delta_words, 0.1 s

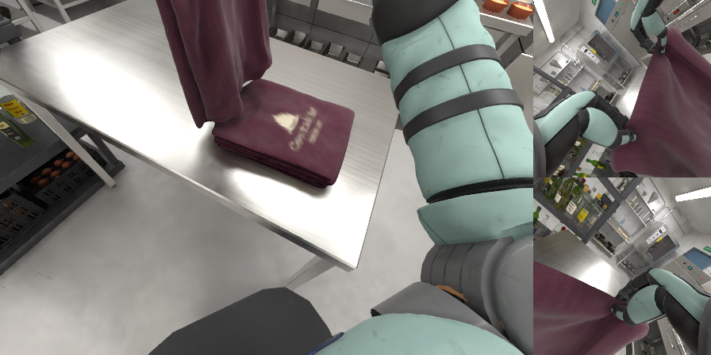R -47 86 595, -18 97 16, -72 -24 65, 2, tips 14 34 103, 17 49 105, 4 49 104. L -112 94 436, -13 97 20, 55 24 -80, 2, tips 14 -28 105, 18 -42 105, 4 -42 105. Base. Head -24 46. Camera 462, 7 84 54, 100 -8 0

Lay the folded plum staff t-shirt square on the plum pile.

R right 9 down 5 near 3 close 2t501512495i500490496m500496498 L right 9 down 4 near 2 cw 2 close 2t501478491i498515494m500506497 E501500
